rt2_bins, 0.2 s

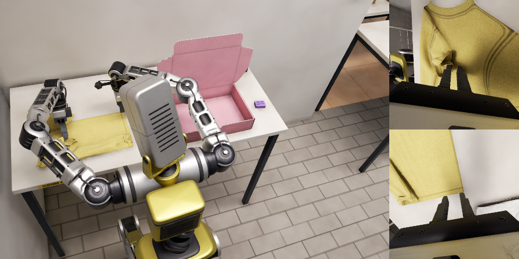R 513 33 61, 0 0 -100, 100 -6 0, 27. L 460 289 24, -53 3 -85, 85 -5 -53, 14. Base. Camera -536 227 1196, 56 -31 -77, -38 -92 9

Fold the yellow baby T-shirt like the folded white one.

0 128 128 125 128 128 128 185 135 128 135 128 114 128 204 128 128 128
